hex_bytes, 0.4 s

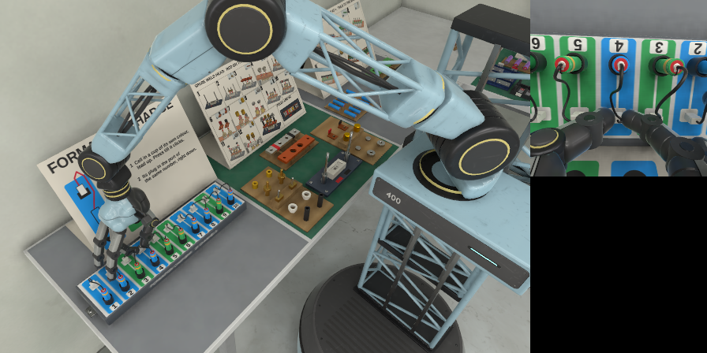R -321 855 612, 7 99 -11, -67 -3 -74, 6, tips 0 -16 175, 30 98 174, 0 13 178, -30 98 174. Base. Camera 915, 0 70 71, 100 -1 0

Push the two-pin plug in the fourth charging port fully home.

800800800800800800DF480075B82E8008CF7668008F684E8008BA778800800800
